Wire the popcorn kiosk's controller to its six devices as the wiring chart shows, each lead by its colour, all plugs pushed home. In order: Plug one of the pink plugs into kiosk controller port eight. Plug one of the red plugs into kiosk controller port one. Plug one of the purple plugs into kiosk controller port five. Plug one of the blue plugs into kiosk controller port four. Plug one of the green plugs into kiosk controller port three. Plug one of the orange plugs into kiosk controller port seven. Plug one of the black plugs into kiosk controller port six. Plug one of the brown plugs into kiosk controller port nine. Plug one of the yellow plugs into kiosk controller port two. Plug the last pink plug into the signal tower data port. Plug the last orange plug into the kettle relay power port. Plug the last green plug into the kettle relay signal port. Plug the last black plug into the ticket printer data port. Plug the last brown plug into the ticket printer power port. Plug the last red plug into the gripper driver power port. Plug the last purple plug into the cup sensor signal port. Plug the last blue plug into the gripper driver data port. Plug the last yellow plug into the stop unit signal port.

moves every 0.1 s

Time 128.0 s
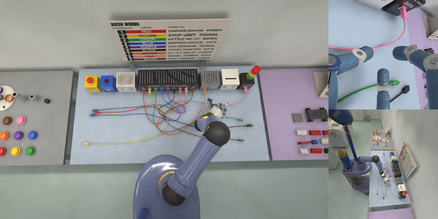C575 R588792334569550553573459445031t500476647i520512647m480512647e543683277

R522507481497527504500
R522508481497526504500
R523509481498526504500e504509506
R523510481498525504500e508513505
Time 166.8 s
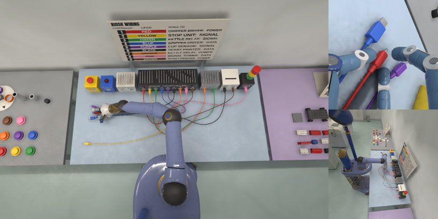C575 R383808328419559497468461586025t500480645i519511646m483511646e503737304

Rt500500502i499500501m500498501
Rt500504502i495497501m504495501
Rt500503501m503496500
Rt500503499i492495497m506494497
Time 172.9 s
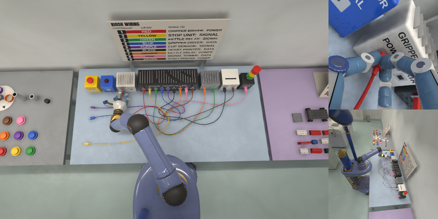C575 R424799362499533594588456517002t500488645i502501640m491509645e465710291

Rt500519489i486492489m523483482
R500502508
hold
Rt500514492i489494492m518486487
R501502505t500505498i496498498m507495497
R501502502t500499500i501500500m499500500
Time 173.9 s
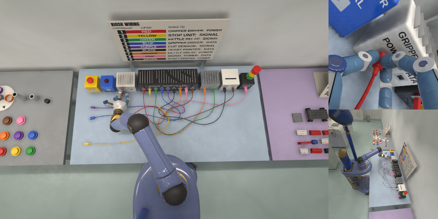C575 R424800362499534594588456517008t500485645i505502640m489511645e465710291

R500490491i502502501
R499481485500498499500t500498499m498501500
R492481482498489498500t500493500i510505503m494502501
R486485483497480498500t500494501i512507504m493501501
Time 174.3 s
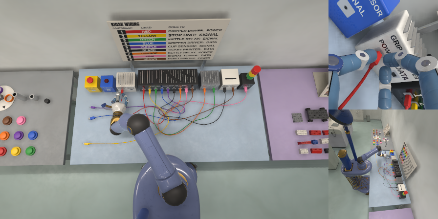C575 R421793355489535593585455527017t500480645i510505642m485512646e467702289

R483490485496475498500t500495502i512507504
R481494488495474497500i508505503
R480496489495473496500t500498501m498500501
R481497489496472496500t500499500
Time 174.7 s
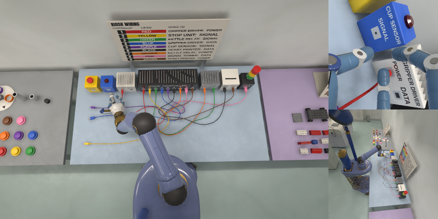C575 R412791349457542580566454559030t500477647i519511646m480512647e474693288

R481499489496472497500m499500500
R481501489495472497500i501501501
R480503490495472496500
R480504490496471496500
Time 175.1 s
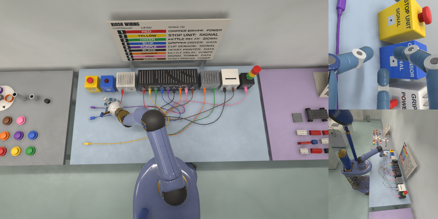C575 R402791343432549555535456583031t500476646i520512647m480512646e483691291

R480507490497471495500
R480509490497472495500
R479510488496472496500
R479512490497473496500
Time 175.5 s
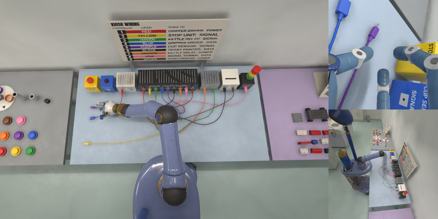C575 R392796336420557521495459591032t500476646i521512647m480512646e497703299

R483516498499479496500e548595520
R485522503500486498500e522587509
R490518500499492500500
R496508499
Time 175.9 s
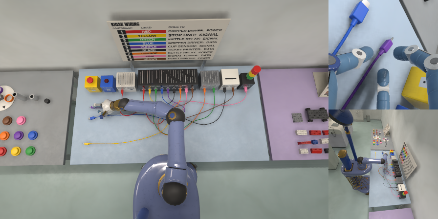C575 R386803335420559506477460589032t500476646i521512647m480512646e508734304

R500500500500499500500
hold
hold
R483506504500501500500t500502500i499499500m501499500
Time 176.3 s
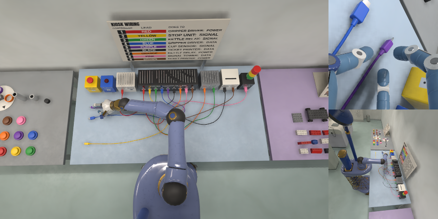C575 R386804335420560506477460589032t500476646i521512647m480512646e508735304

R469512508t500503499i496497498m503498499
R472516507500501500500t500501500i499499500m501499500
R484514503t500502499i496497498m503498499
R494508501t500499501i501500501m499501501
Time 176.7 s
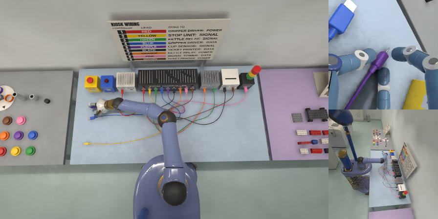C575 R376808338420559506478460589025t500481645i518511646m483511646e497742303

R497506500m498500501
Rt500500502i497498501m501498501
Rt500505502i491495500m506495501
Rt500498501i496498498m501497499
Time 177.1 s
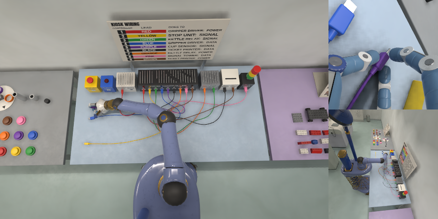C575 R375809338420559507478460589014t500487645i514508647m487510646e496743303

Rt500504498i489494494m508493495
R500502501t500507496i486492491m513489491
R500498501t500509497i486492492m514489492
R500492501t500508497i492495495m512490493
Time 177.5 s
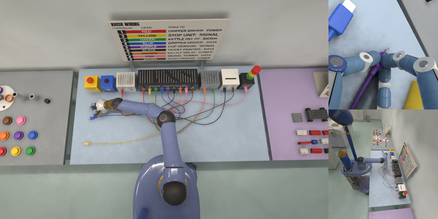C575 R375809338420559507478460589005t500487644i504502641m489509645e496743303

R500486500t500507497i497498499m509492495
R501487500t500505497i501501501m507493495
R501493500
Rm507492495
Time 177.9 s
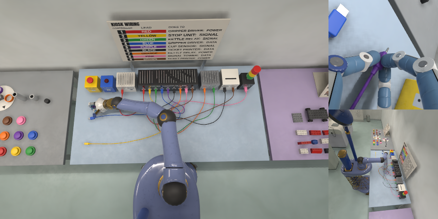C575 R375805338420559507478460589006t500487644i505503642m489509645e497739303

hold
hold
R502483500500506501500
R503470498500511501500t500509495i496497497m510489493
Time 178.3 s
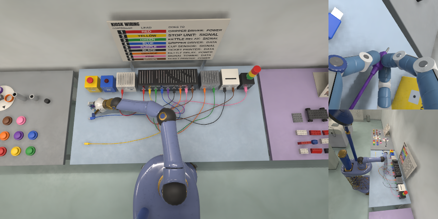C575 R375802338420559510481460590006t500487644i505503642m489509645e497733303

R507473496500515501500t500511494i494495495m512488491
R511482499501518501500t500513493i491494494m514487489
R514483505502522502500t500515491i489493492m518485486
R515484508502526502500i490494493
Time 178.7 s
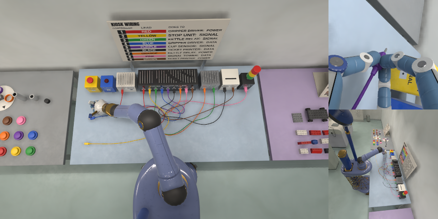C575 R381792339424556534510459591003t500488644i503501640m490508645e479699293

R516487508502528502500i491495494e453464461
R516492505502528502500i492495494m517484486e459477465
R516496504502528501500
R514500503503528501500
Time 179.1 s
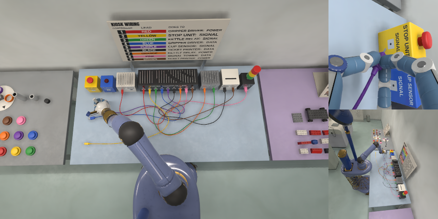C575 R388788344442552563547458578003t500488643i503501640m490508644e462687278

R514503503503528501500
R514507503502527500500
R514510502502527500500i493495495m517483486
R513513501503528501500
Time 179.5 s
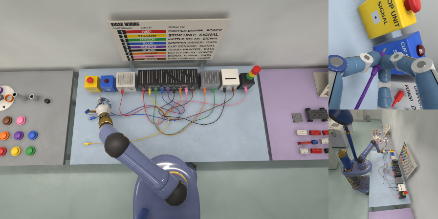C575 R396790347469548582574457553003t500488644i502501640m490508644e449690267

R512516503503527501500
R512520508502526500500t499515492i494496496m516482486
R510522513501521500500
R505520517500511500500
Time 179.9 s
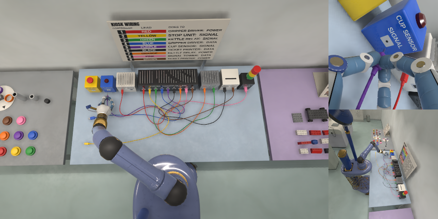C575 R402797352497545589587457524003t500487644i502501640m490508644e440701265

R501514516
Rt499516491i495496497m516481486
R499502501t499515492i497498499m514482488
Rt499511494i503501501m509485491
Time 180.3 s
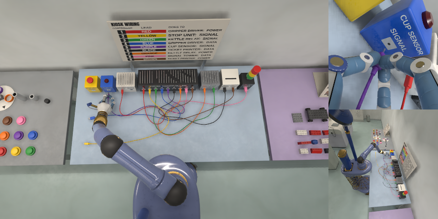C575 R402799355498545589587457523003t500487644i502500640m489508645e440706267

R500501500t499511494i503501502
Rt499511494m510484491
Rt499512494i501500501
Rt499507497i500501499m506490495
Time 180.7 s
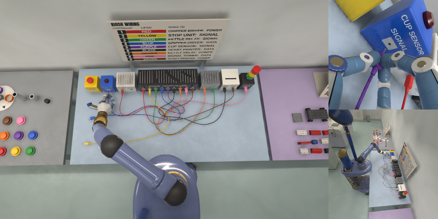C575 R402799355498545589587457524005t500487644i505501642m489508645e440706267

hold
hold
R501499501502500500500
R501499502504500500500
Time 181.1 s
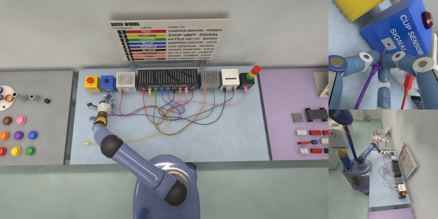C575 R402799356498544590587457523005t500487645i504502641m489508645e439706267

R500500504
R500500506
R500499507501500500500
R500499507
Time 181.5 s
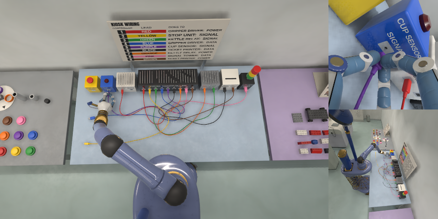C575 R402799358498542591587456522005t500487645i504502641m489508645e439708268

R500500507
R500500506
R500499505t500508496i499499500
R501500503t499510494i496498498m509488493
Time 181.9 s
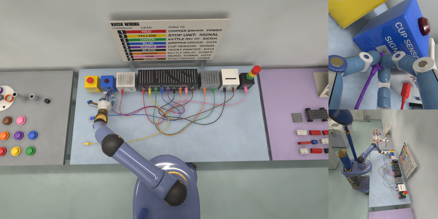C575 R401799360498542591587456522005t500487644i504502641m489508645e440709269

Rt499512494i494497497m511487492
Rt499514492i493496495m513485490
R500500501t499517490i491495493m517482486
R500500504t499519488i489494491m520481483
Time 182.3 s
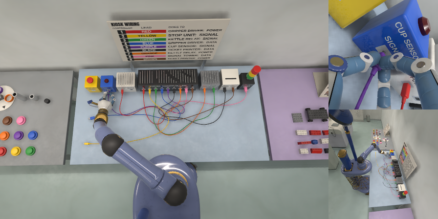C575 R402799360498541591587456522002t500488644i502501639m489508645e440709269

R500501507t499519488i489493491
R500501511t499519489
R500501513t499518489i490493492
R501502511
